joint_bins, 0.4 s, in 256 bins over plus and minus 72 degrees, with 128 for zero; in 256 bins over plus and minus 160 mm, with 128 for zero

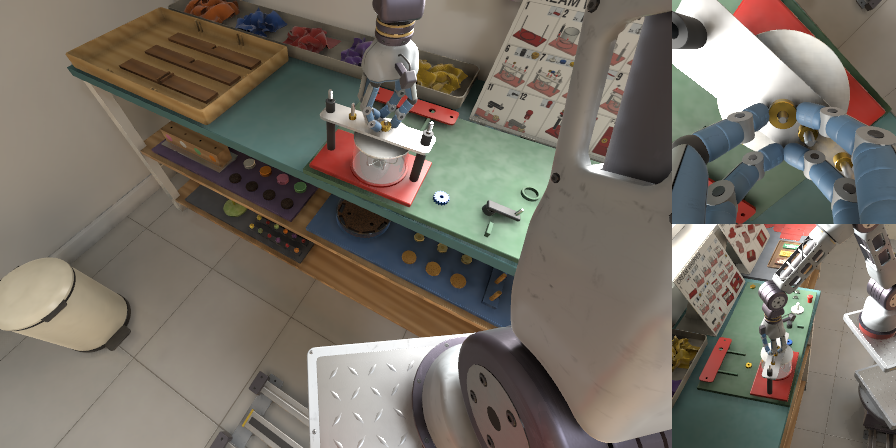R joints -6 24 109 -1 48 -94, 805 47 146, -2 -1 -100, -18 98 -1, 18, tips 18 -18 147, 18 17 147, -18 6 146, -18 -7 146. Torso joints 355. Head -5 56. Camera 301 184 534, 55 -5 -83, -9 -100 0

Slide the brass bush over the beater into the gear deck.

128 127 128 128 130 128 49 128 125 128 128 132 129 128 131 128 128 125 128 128 128 128
